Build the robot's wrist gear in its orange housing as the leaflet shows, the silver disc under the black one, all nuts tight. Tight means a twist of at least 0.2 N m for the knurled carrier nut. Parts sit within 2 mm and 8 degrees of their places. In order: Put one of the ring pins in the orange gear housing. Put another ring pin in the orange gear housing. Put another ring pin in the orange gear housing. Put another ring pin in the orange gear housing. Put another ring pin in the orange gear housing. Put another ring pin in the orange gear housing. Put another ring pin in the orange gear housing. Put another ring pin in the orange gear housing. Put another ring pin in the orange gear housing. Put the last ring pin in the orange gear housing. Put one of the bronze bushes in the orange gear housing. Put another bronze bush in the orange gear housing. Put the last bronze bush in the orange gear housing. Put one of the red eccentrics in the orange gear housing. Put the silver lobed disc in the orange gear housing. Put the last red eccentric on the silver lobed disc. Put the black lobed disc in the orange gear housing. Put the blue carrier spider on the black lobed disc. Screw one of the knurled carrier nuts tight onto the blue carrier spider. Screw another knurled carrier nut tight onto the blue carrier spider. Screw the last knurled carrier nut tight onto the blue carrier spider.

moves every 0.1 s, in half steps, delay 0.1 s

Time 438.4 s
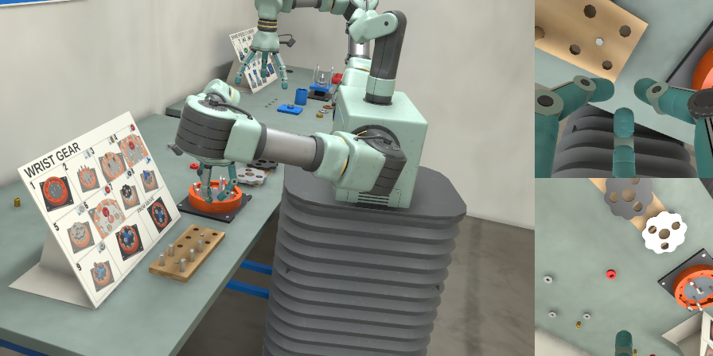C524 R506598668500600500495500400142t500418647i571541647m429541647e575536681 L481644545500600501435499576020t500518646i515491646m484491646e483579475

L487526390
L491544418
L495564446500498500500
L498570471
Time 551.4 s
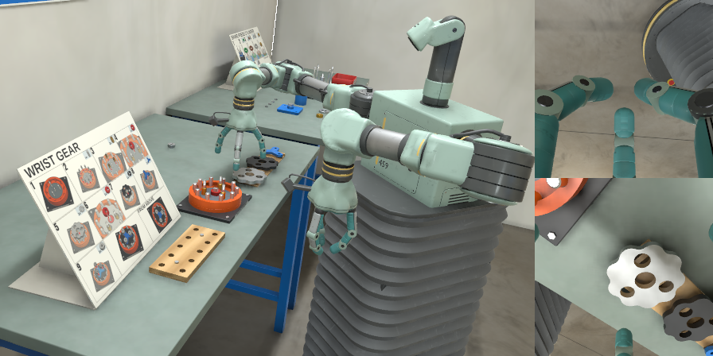C524 R495647627501600500505500600141t500422646i568540647m432539647e526598688 L543636487500600500468500595021t500518646i516491647m484491647e594570440

R518504540501492502500
R520506539500490500500
R520510539500492500500
R518516536500492500500
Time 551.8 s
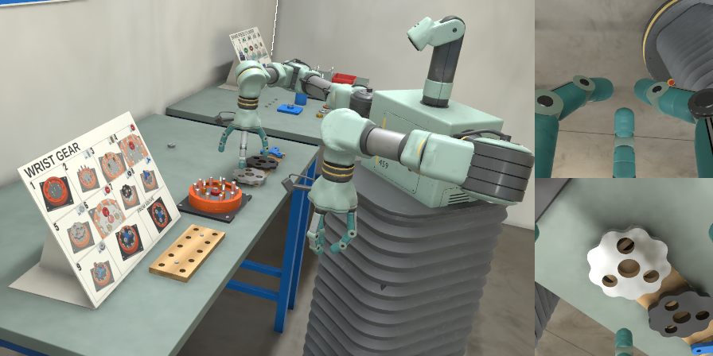C524 R497648634500600500500500600141t500422646i568540647m432539647e533598693 L543636487500600500468500595021t500518646i516491647m484491647e594570440

R514526529
R511530519
R508522510
R504510503
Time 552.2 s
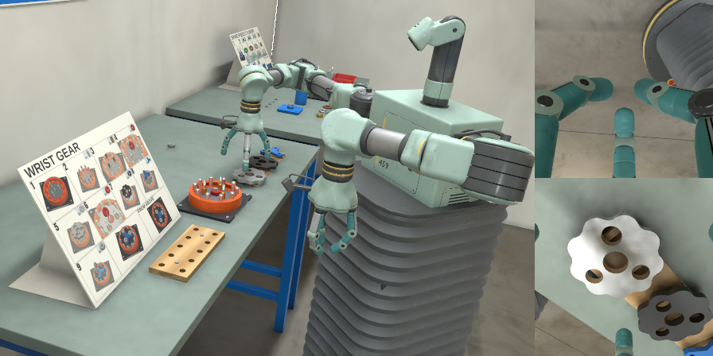C524 R499653639500600500497500600141t500422646i568540647m432539647e539597696 L543636487500600500468500595021t500518646i516491647m484491647e594570440

hold
hold
hold
R506518499
R508538498
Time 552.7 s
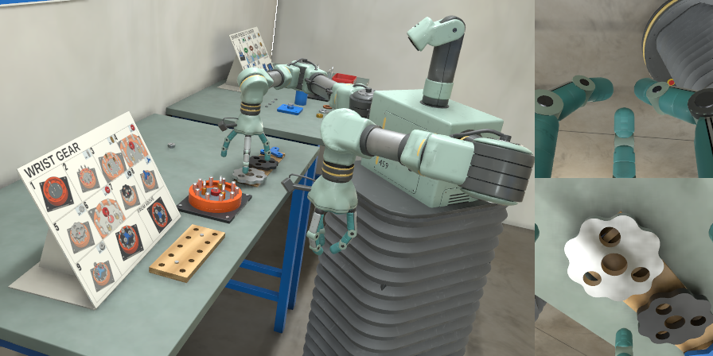C524 R499654639500600500497500600141t500422646i568540647m432539647e540597697 L543636487500600500468500595021t500518646i516491647m484491647e594570440

R511548499
R508542498
R506536499
R504530498
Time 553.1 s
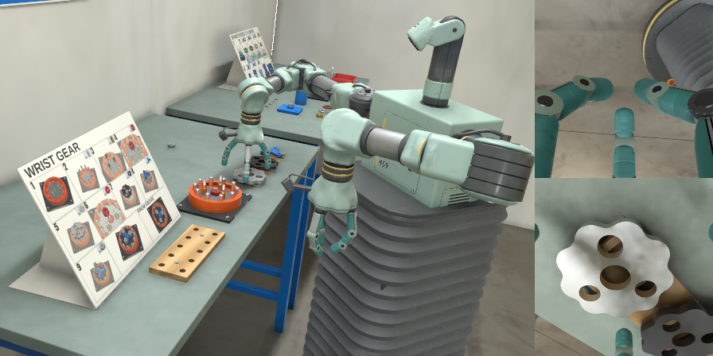C524 R500662639500600500497500600141t500422646i568540647m432539647e540598697 L543636487500600500468500595021t500518646i516491647m484491647e594570440

R504518498
R502506499
hold
R503498501
